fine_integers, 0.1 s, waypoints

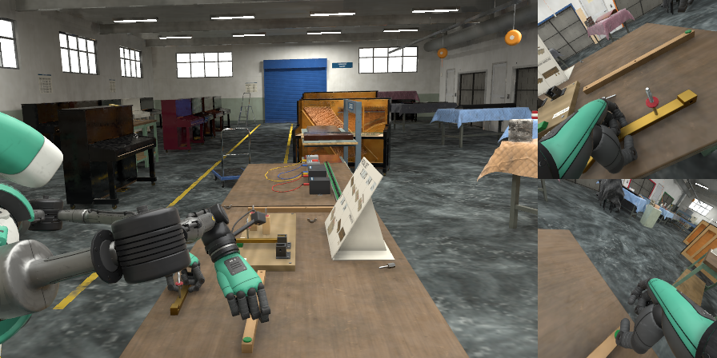R 546 -207 926, 20 -3 -98, 0 -100 3, 15, tips 17 26 106, 17 69 108, 6 43 74, -10 40 66, -22 39 60. L 503 164 846, -10 -18 -98, -88 47 0, 6, tips 17 -32 107, 18 -63 108, 6 -43 74, -10 -40 66, -21 -39 59. Base. Camera 173 -1029 1376, 43 88 -18, 89 -45 -2
54560,-20685,92560,31003,-34,3142,1527,1674,2566,10610,1708,6870,10827,647,4315,7374,-976,4025,6592,-2155,3908,5959,50283,16362,84607,15268,-25365,1585,600,1743,-3245,10670,1792,-6349,10804,619,-4342,7423,-1003,-3996,6630,-2096,-3898,5925,0,0,0

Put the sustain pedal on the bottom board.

54647,-20743,92580,31000,192,3058,1560,1671,2559,10610,1724,7007,10842,649,4345,7295,-977,3926,6537,-2114,3828,5899,50339,16306,84759,15266,-25365,1589,0,1896,-4613,9855,2046,-4815,9941,619,-4342,7123,-1003,-3996,6330,-2098,-3897,5668,-5,-27,0
